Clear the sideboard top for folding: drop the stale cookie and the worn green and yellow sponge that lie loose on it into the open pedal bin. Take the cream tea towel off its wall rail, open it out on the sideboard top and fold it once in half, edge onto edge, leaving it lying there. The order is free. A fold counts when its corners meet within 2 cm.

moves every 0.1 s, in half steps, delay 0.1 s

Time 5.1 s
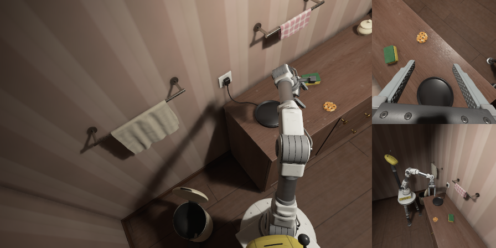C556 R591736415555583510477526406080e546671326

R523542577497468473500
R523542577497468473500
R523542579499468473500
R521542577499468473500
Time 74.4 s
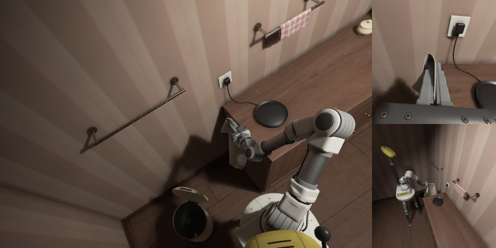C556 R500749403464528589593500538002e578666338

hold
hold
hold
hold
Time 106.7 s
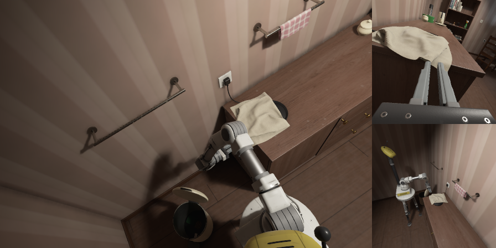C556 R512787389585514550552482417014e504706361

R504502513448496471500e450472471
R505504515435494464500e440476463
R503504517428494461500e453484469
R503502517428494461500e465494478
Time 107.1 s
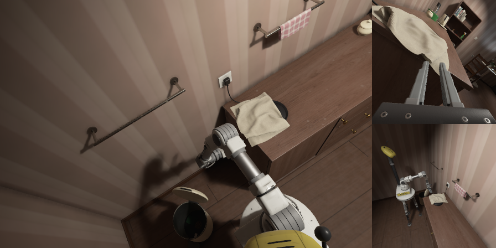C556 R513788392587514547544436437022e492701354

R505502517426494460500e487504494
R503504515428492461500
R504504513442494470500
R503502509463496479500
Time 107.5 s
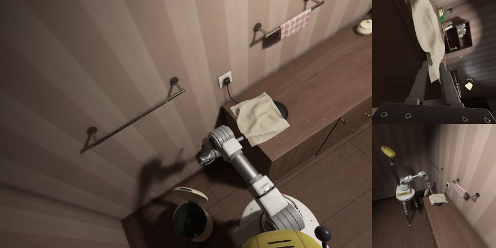C556 R514788395589513545527408473022e491702353

R501500504482498489500
hold
R500500500498500500500
hold
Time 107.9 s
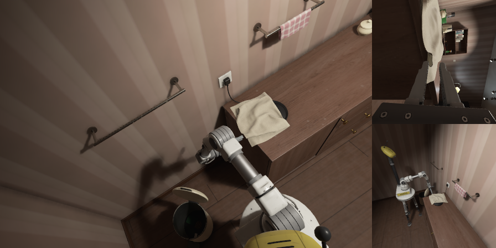C556 R514788396589512544520403485022e491703354

hold
R507500505
R514500511
R520498514
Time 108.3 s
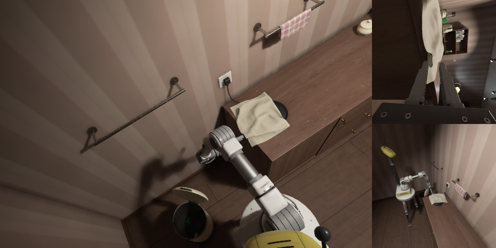C556 R515788396589512544521403485022e491703354

R520498512
R519496509
R517494509
R515490509
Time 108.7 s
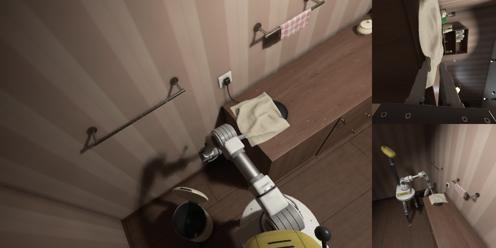C556 R520788399589512544521403485022e494702355

R515488509
R515486507
R517488505
R517492505
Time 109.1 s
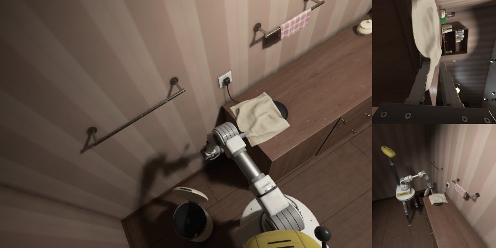C556 R522785400589512544521403485022e495700355

R515494505
R510496502
hold
R500500500
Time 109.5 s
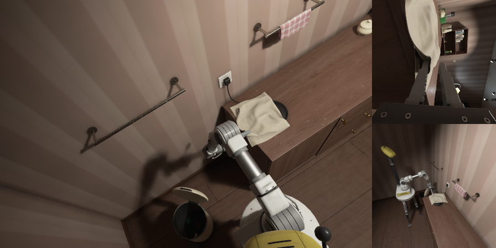C556 R525784401589512544521403485022e497698356

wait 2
R502502500500500500478
hold
R504504503
hold
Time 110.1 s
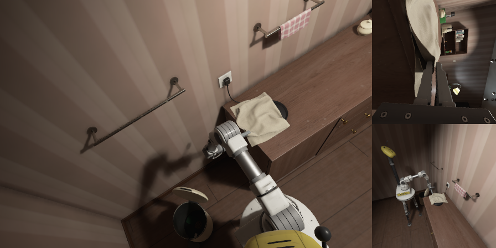C556 R525785401589512544521403485002e497698356

hold
hold
R498494498492498497500
R497488495483498491500
R495480493474496487500
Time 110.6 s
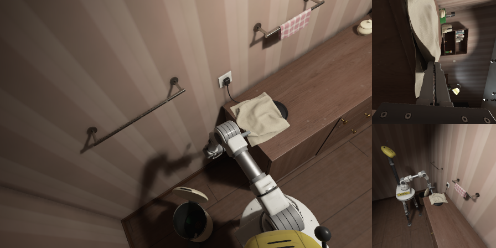C556 R525784401589512544519403489002e497697356

R494476491466496484500
R496478487461494481500e507480497
R498484486457494478500
R502490486457494478500
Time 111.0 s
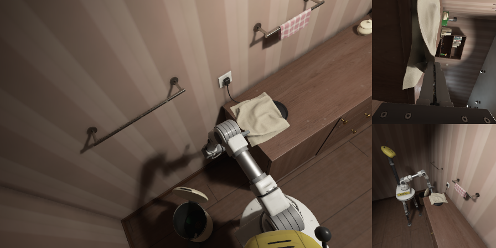C556 R524780399589512544508401513002e498693355

R503496484455496478500
R503502484455494478500
R502504486457494478500
R502506490467496482500
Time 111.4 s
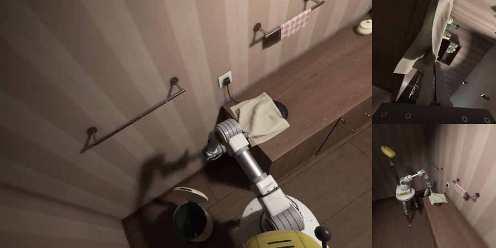C556 R525779396589512544491410543002e498692354

R503506492478498488500
R501504496489498494500
hold
hold
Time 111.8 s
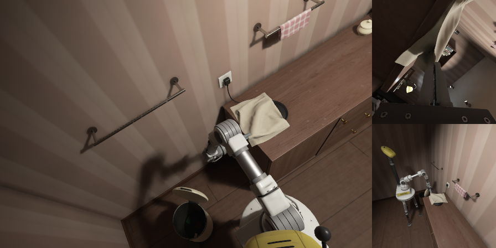C556 R525780394589512544484418554002e497693354

hold
hold
R501500494498500500500
R502500486
R504500478496500499500
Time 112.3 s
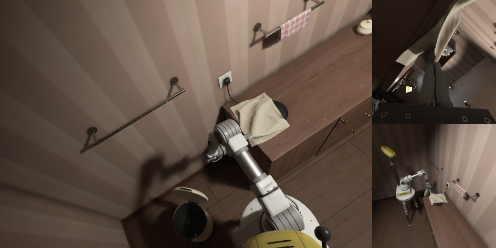C556 R525780393589512544484418555002e497693354

R505502474496500497500
R504504476
R503508482500500500500
R501512492506502503500
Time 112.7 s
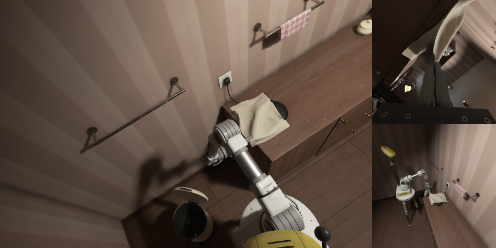C556 R526781389589512544483419556002e497693354

R498516500511502506500e503516507
R496516509519502509500
R495516515524504512500
R493514517528504513500
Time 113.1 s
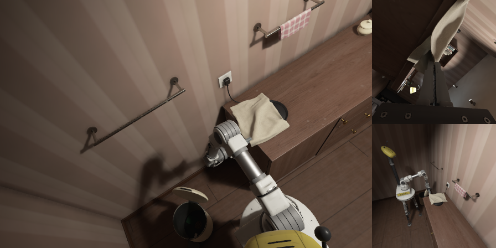C556 R526784389589512544488413548002e497695355

R491514517528502515500
R493512517528502515500
R493510517526504513500
R495510515526504513500
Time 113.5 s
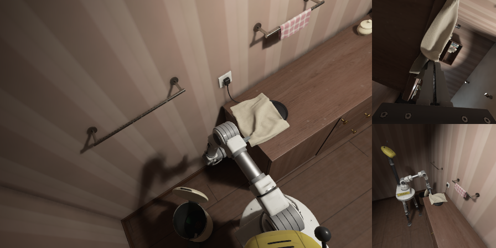C556 R524787393589512544498405531002e496698355

R496510513526502513500
R496508511521502510500
R496506509513502506500
hold
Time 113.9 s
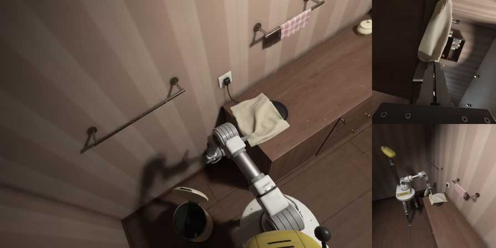C556 R523788396589512544506401515002e495701355

R500502502504500503500
hold
hold
hold
R496500497499500508514
